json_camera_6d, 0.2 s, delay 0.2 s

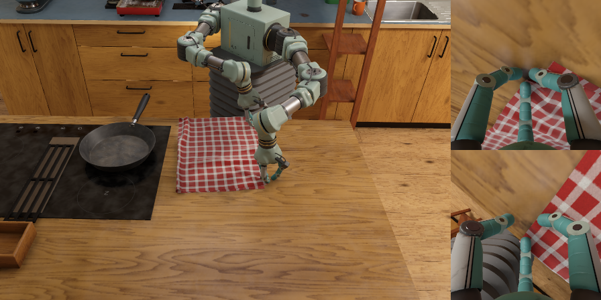R 129 -130 1724, 32 73 61, -94 31 12, 39, tips 0 -28 147, 24 14 146, -24 13 146. L 154 96 1442, 10 78 61, -43 59 -69, 14, tips 0 14 146, 13 -7 147, -14 -9 146. Camera 980, 1 -79 -62
{"right": {"position": [0.129, -0.130, 1.724], "rotation": [0.100, 0.610, -0.786, -0.943, 0.309, 0.120], "gripper": 0.039, "thumb": [0.000, -0.028, 0.147], "index": [0.024, 0.014, 0.146], "middle": [-0.024, 0.013, 0.146]}, "left": {"position": [0.154, 0.096, 1.442], "rotation": [0.899, 0.197, -0.391, -0.427, 0.590, -0.685], "gripper": 0.014, "thumb": [0.000, 0.014, 0.146], "index": [0.013, -0.007, 0.147], "middle": [-0.014, -0.009, 0.146]}}

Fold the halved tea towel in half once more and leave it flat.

{"right": {"position": [0.129, -0.128, 1.725], "rotation": [0.099, 0.610, -0.786, -0.943, 0.309, 0.121], "gripper": 0.042, "thumb": [0.000, -0.028, 0.147], "index": [0.024, 0.016, 0.146], "middle": [-0.025, 0.017, 0.148]}, "left": {"position": [0.151, 0.098, 1.445], "rotation": [0.898, 0.196, -0.393, -0.428, 0.593, -0.682], "gripper": 0.001, "thumb": [0.000, 0.007, 0.147], "index": [0.006, -0.003, 0.147], "middle": [-0.008, -0.004, 0.147]}}
